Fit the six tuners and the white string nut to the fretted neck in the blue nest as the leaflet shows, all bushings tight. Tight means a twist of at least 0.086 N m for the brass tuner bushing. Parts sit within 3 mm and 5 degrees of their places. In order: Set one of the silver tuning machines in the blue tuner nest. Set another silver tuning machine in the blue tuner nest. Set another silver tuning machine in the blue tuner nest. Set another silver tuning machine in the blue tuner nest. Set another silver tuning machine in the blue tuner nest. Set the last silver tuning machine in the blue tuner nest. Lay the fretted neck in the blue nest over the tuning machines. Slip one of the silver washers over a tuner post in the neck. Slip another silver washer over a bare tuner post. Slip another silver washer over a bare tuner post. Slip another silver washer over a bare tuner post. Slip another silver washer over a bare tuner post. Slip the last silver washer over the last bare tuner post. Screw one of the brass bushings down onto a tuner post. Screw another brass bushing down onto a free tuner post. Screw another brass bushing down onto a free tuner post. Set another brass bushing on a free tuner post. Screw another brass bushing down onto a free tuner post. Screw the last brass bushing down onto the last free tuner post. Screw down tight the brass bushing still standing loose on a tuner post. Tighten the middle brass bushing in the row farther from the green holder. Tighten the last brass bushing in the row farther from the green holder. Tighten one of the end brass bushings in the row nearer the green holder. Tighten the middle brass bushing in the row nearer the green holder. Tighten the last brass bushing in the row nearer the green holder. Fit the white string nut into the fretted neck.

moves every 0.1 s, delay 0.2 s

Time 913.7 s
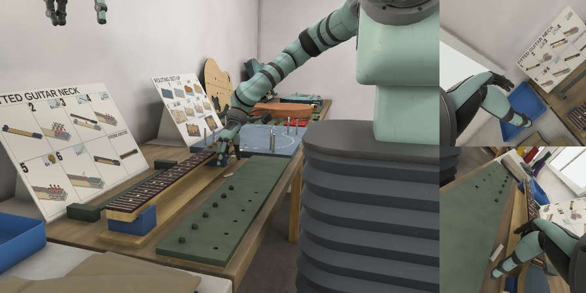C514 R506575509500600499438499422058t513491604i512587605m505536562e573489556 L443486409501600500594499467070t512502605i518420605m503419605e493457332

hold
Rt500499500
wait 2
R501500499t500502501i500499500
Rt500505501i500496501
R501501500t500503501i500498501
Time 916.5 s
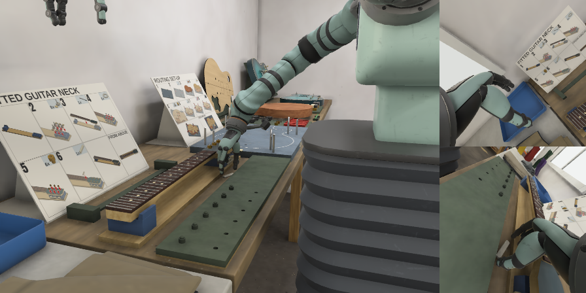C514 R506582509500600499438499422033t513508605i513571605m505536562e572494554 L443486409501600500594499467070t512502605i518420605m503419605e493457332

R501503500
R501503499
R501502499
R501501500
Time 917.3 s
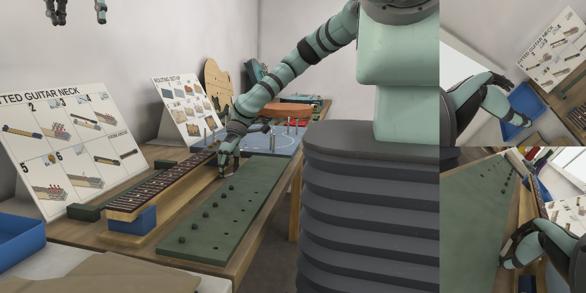C514 R506584509500600499438499422033t513508605i513571605m505536562e572496553 L443486409501600500594499467070t512502605i518420605m503419605e493457332

Rt500501500
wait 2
Rt500505500i500495500
hold
Ri500495500
Rt500505500i500495500
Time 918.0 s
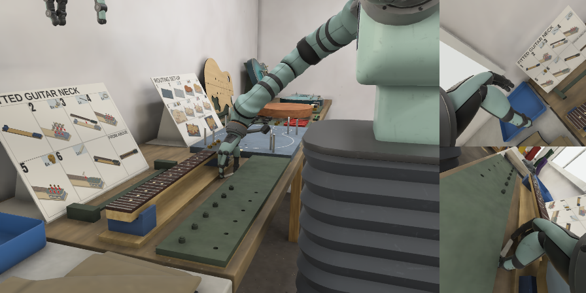C514 R506584509500600499438499422031t513508605i513568605m505536562e572496553 L443486408501600500594499467070t512502605i518420605m503419605e493457332

Ri500495500
Ri500495500
R501500500t500505500i500495500
Rt500501500i500499500
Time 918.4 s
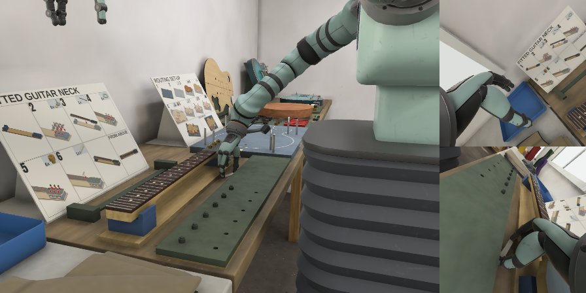C514 R506584509500600499438499422027t513510605i513563605m505536562e572496553 L443486408501600500594499467070t512502605i518420605m503419605e493457332

Rt500505500i500496500m500500499
Rt501507499i501493499m500500497
hold
R501499500t501508499i501492499m500500497
Rm500500497
R501498500
R501497500
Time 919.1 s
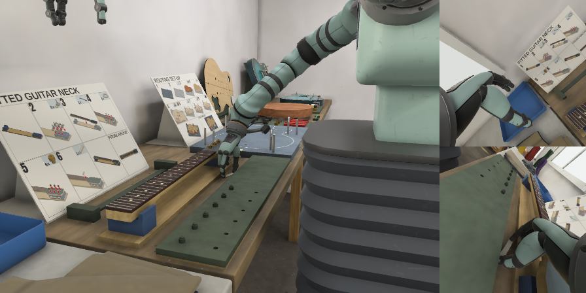C514 R506584509500600499438499422025t513512604i513562605m505536559e572496553 L443486409501600500594499467070t512502605i518420605m503419605e493457332

R501495500t500507500m500500497
R501494500t500507500i500493499
R501492499i500495499
R502491499500501500500t500505499i500495499m500501499
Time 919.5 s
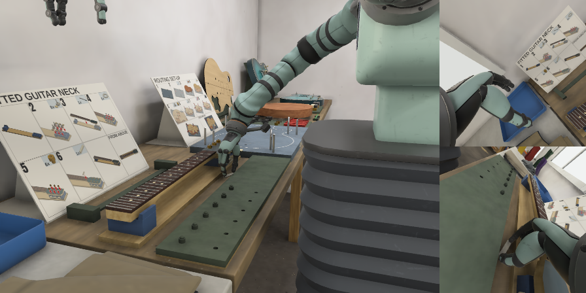C514 R506583509500600499438499422015t513518604i513556605m505536555e572495554 L443486408501600500594499467070t512502605i518420605m503419605e493457332

R505492499501504500500t500505499i500496499m500501499
R508494498501507500500t499502500i499500501m500500508
R511495498500511500500t499502501i499500502
R515496497499513500500t500502501i500500501
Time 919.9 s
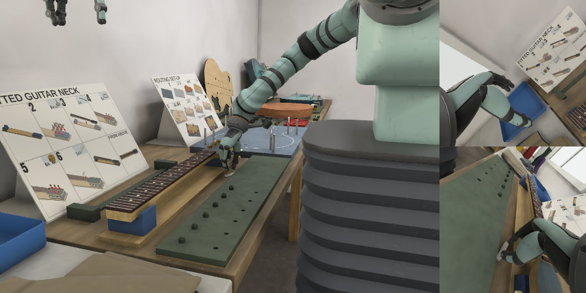C514 R507580509500600500433500426008t513523603i513551604m505537555e573490555 L443486409501600500594499467070t512502605i518420605m503419605e493457332

R517497496499515500500t500503500i500496500
R515498497500517500500t500505500i501494500
R513499499500517500500
R511499499500517500500t500504500i501495500
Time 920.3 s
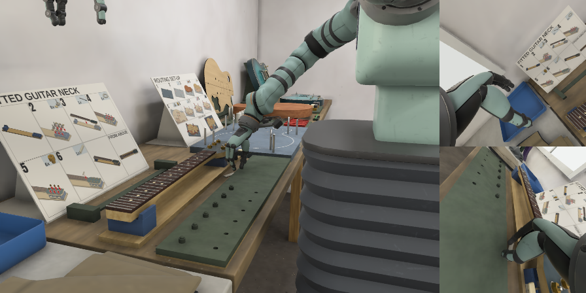C514 R514579508500600499416500445003t513527604i513549606m505537562e583493557 L443486409501600500594499467070t512502605i518420605m503419605e493457332

R509500499500518500500t500504500i501494499
R509500499500518501500t500504500
R509499499500517501500t500504500
R509500499500517500500t500504500i500499500
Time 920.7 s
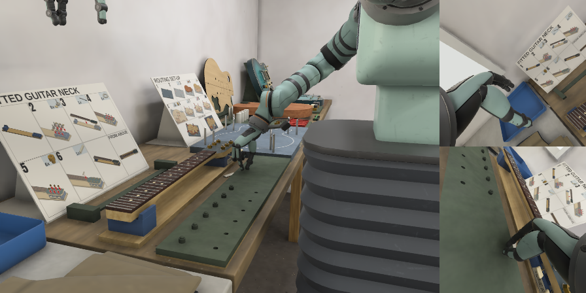C514 R518579508500600499406500467000t513531604i514543605m505537562e594502555 L443486409501600500594499467070t512502605i518420605m503419605e493457332

R510500499500517500500t500505500
R510499499501517500500t500504500
R509499499501517500500t500505498i500495498m500500499
R509500499500517501500t501507497i501492497m500500497
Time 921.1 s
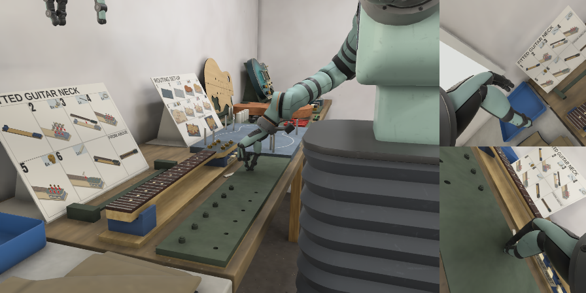C514 R522580508500600499400500493000t513534605i514544606m505537562e602510551 L443486409501600500594499467070t512502605i518420605m503419605e493457332

R509500500500516501500t501507497
R507499499501513500500m500500497
R506499499501510500500m500500497e504508493
R505500500500507500500
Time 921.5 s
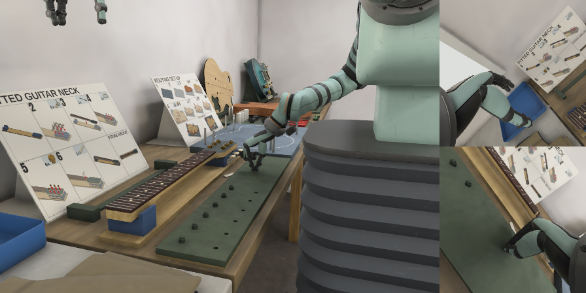C514 R525580508499600499401499517000t513534604i514543605m505537560e608516546 L443486409501600500594499467070t512502605i518420605m503419605e493457332

R503499499500504500500m500500497
hold
Rm500500497
R501499500
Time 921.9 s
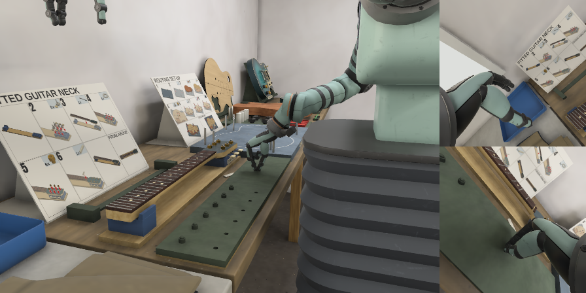C514 R526580508499600499403499524000t513534604i514543605m505537556e609517545 L443486409501600500594499467070t512502605i518420605m503419605e493457332

Rm500501498
R500499500500499500500t501506498i501494498m500501500
R498498500500497500500t500502499i500499499m500500503
R496497500500494500500t500496500i499505500m500500505
R493496500500490500500t500489500i498514500m500500505
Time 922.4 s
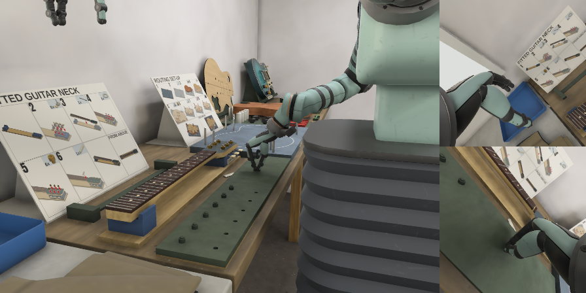C514 R526580508499600500402499521000t513534604i514543605m505537555e608517545 L443486408501600500594499467070t512502605i518420605m503419605e493457332

R490495501500486500500t500495500i499507500m500500505
R488495502500484500500t500492500i499509500m500499503
R488496501499483500500t500497500i500503500m500499503
R488497501499482499500t500492500i500508500
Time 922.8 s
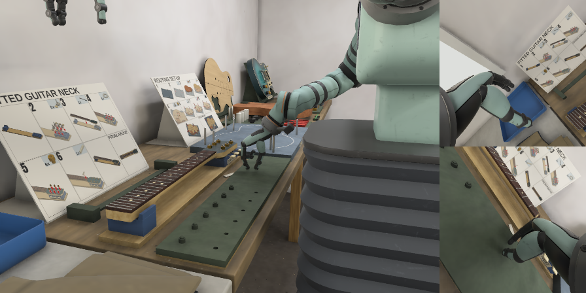C514 R520579509500600500400500498006t512526604i513553605m505537561e603512549 L443486409501600500594499467070t512502605i518420605m503419605e493457332

R489497501499482499500t500495500i500504500
R490497501498482499500t500491500i500508500
R490498501498482499500t501496500i500504500
R490498501498482499500t501492500i500508500
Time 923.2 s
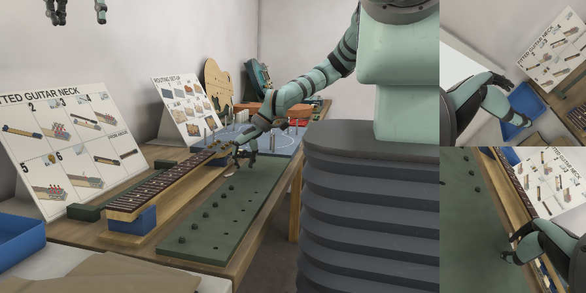C514 R516578509501600498403501474015t512520604i513559605m505536563e594504554 L443486409501600500594499467070t512502605i518420605m503419605e493457332

R490498501498482499500t500496500i500504500
R490498501498482499500t500493500i500506500
R491498501498482499500t500496500i500503500
R491498502499483499500t500496500i500504500
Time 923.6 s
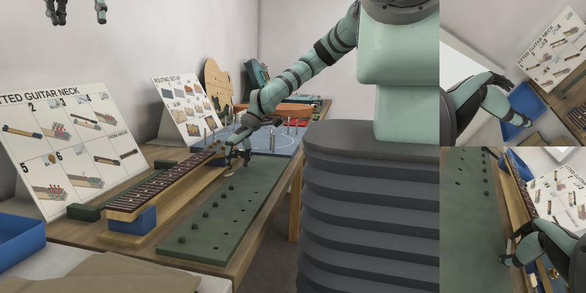C514 R511578509503600496414501448025t513513604i513566605m505536563e582494556 L443486409501600500594499467070t512502605i518420605m503419605e493457332

R491499502499485500500t500497500e477489497
R493501500499487500500
R495503499499489500500
R498504499499492500500
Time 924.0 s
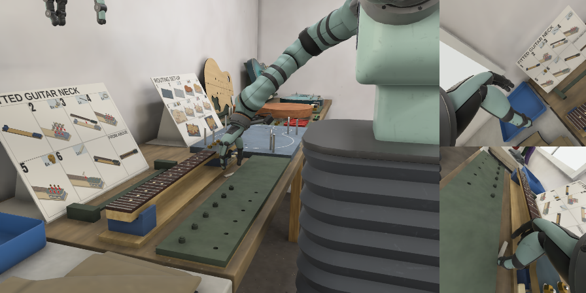C514 R507579510505600495430500429031t513509604i513570605m505536563e573490555 L443486408501600500594499467070t512502605i518420605m503419605e493457332

R500504500499495500500
R500503499
R500502499500499500500
hold
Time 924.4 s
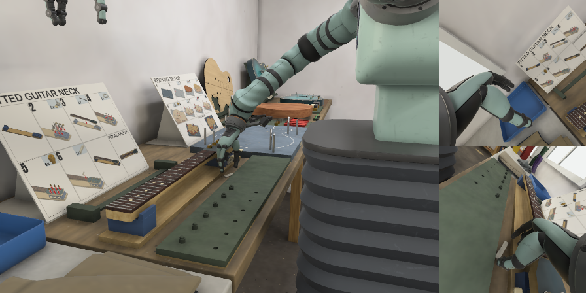C514 R506581510505600494435499424032t513509604i513570605m505536563e573494554 L443486409501600500594499467070t512502605i518420605m503419605e493457332

hold
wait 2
R501499500
R501501500
R501502499500500501500
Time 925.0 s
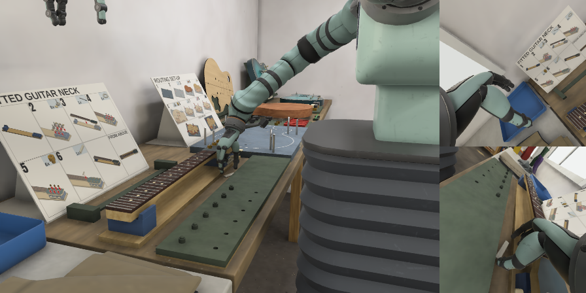C514 R506581510505600495435499424032t513509604i513570605m505536563e572494554 L443486409501600500594499467070t512502605i518420605m503419605e493457332

R501502499
R501502499
R501502499499499500500
R501502499
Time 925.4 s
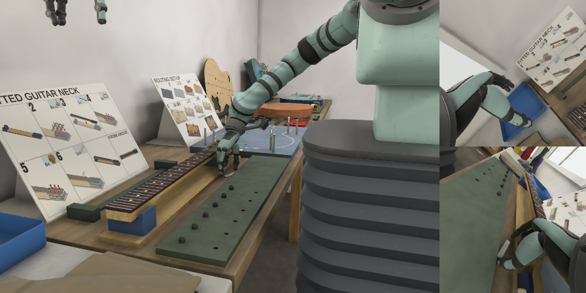C514 R506583510505600494435499424032t513509604i513570605m505536563e573496553 L443486409501600500594499467070t512502605i518420605m503419605e493457332

R502501500
R501500500
R501500500
hold
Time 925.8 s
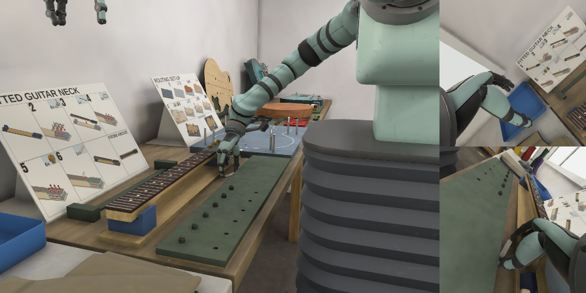C514 R506584510505600494436498423032t513509604i513570605m505536563e573497553 L443486409501600500594499467070t512502605i518420605m503419605e493457332

hold
R501499499
hold
R501499500
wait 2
Rt500504500i500497500
Rt500506500i500495500
Ri500495500
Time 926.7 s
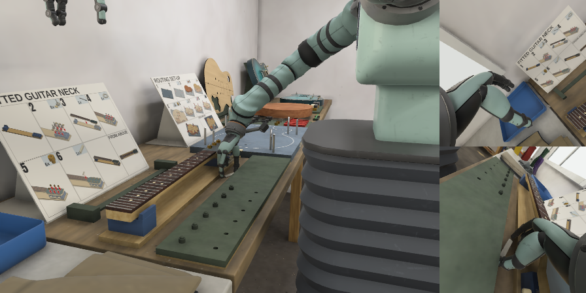C514 R506584510505600494436498423031t513509604i513569605m505536563e573497553 L443486408501600500594499467070t512502605i518420605m503419605e493457332

Rt500505500i500495500
Rt500501500i499500500
Rt500503500i500496500m500500499
Rt500506499i501493499m500500497
hold
Rt500508499i501493499m500500497
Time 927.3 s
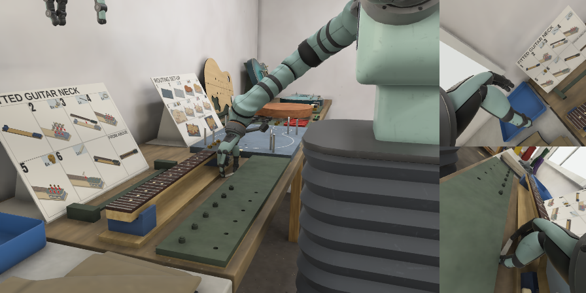C514 R506584510505600494436498423025t513513604i513564605m505536562e573497553 L443486409501600500594499467070t512502605i518420605m503419605e493457332

Rm500500497
hold
R501500499m500500497
hold
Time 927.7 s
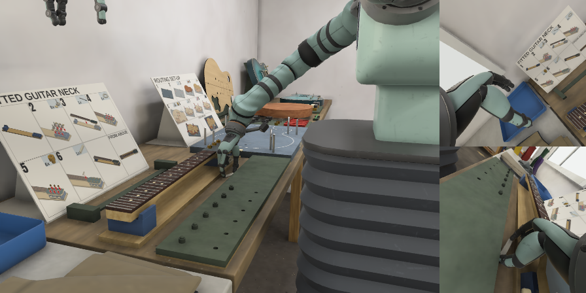C514 R506584510505600494436498423024t513514604i513564605m506536557e573497553 L443486409501600500594499467070t512502605i518420605m503419605e493457332

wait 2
Rt500506500i500495500m500501499
R501501500t500505500i500496500
Rt500504500
Ri500496500m500500501
hold
Rt501503500m500500502
Ri501497500
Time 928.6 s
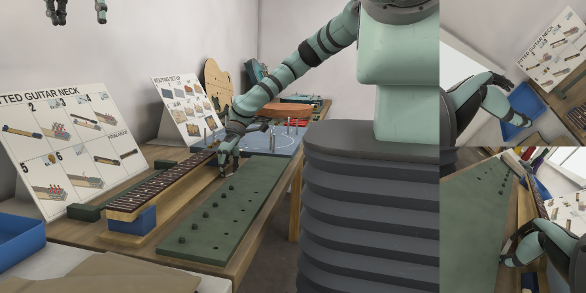C514 R506584510505600494436498423025t513514605i512564606m505537557e573497553 L443486408501600500594499467070t512502605i518420605m503419605e493457332

Rm500500502
Rt500503500
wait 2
Ri500497499
R501499499
R501498500
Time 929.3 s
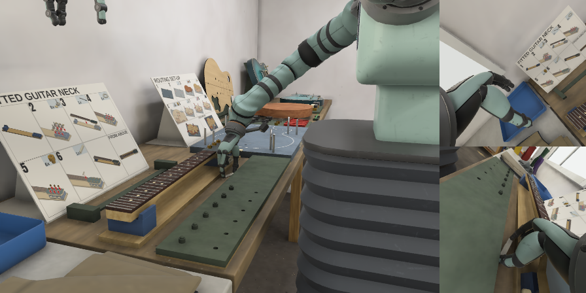C514 R506584510505600494436498423025t513513605i513564605m505537558e573497553 L443486408501600500594499467070t512502605i518420605m503419605e493457332

R501497500
R501496499
R501496499
Rt500502499i500498500
Rt500502499i500498500
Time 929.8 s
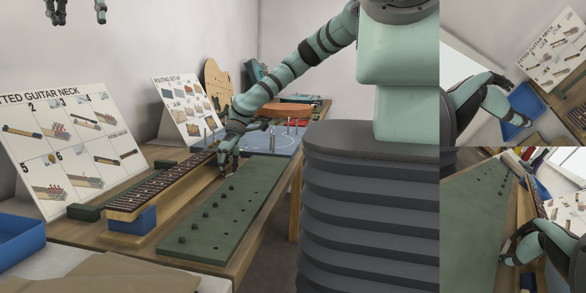C514 R506583510505600494436498423021t513516605i513562605m505537558e573497553 L443486409501600500594499467070t512502605i518420605m503419605e493457332

Rt500502500
Rt500503501i500497501m500499504
Rt500503501
Rt500504500i500496500
Rt500497500i500503500
Rt499489499i499510499
